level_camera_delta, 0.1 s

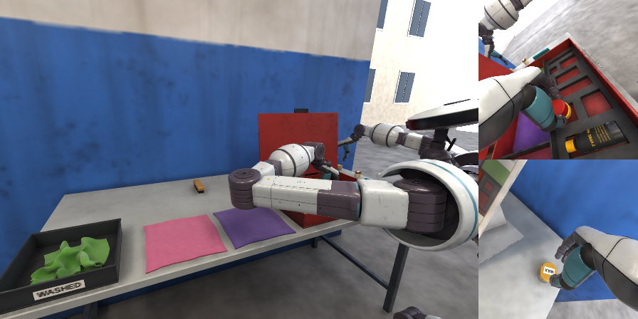R 774 444 1653, 0 100 0, -63 0 78, 42, tips 21 27 154, 30 90 154, 6 89 155. L 460 468 1068, 0 100 0, -87 0 -49, 38, tips 21 -26 153, 30 -84 155, 6 -85 154. Base. Camera 1361, 1 28 96, 100 -2 0

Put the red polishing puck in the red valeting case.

R499502500500500500513t500492500i500508501m500509500 L500502499500500500485t501488498i500509498m500502499 B500500500
